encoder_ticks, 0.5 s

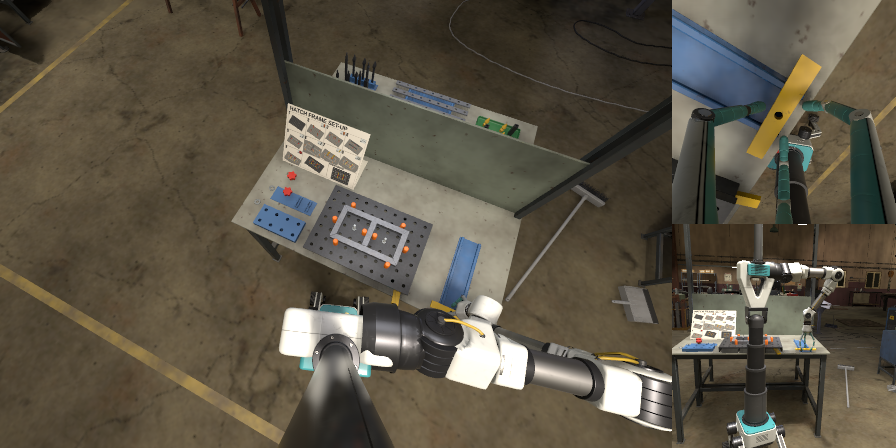R joints 50 101 -125 128 27 -35 -100, 128 -478 846, 0 0 -100, -95 33 0, 63, tips 0 -38 200, 33 19 200, -33 19 199. Torso joints 544. Base. Camera 25 -7 2043, 36 4 -93, 11 -99 -1
2613,3196,622,3508,2352,1655,909,63,0,-38,200,33,19,200,-33,19,199,544,0,0,2048

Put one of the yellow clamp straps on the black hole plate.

2606,3188,622,3502,2342,1661,922,61,0,-35,200,31,18,200,-31,18,199,545,0,0,2048
